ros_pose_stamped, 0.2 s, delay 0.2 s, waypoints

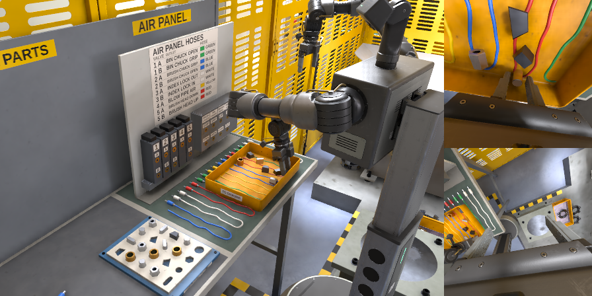R 565 -386 366, 0 0 -100, 0 -100 0, 110. L 362 4 33, -26 -4 -97, 16 -99 0, 33. Base. Camera -390 1188 936, 60 -62 -50, -71 -70 2
right_pose: {position: {x: 0.5645, y: -0.3865, z: 0.3662}, orientation: {x: -1.000, y: 0.000, z: 0.000, w: 0.000}}
right_gripper: {position: 0.1100}
left_pose: {position: {x: 0.3617, y: 0.0043, z: 0.0328}, orientation: {x: 0.988, y: 0.082, z: -0.130, w: 0.010}}
left_gripper: {position: 0.0326}
base: {forward: 0.0000, left: 0.0000, turn_left: 0.000}

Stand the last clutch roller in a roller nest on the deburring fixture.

right_pose: {position: {x: 0.5643, y: -0.3861, z: 0.3665}, orientation: {x: -1.000, y: 0.000, z: 0.000, w: 0.000}}
left_pose: {position: {x: 0.3618, y: 0.0049, z: 0.0327}, orientation: {x: 0.988, y: 0.081, z: -0.134, w: 0.012}}
left_gripper: {position: 0.0021}
base: {forward: 0.0005, left: 0.0001, turn_left: -0.001}
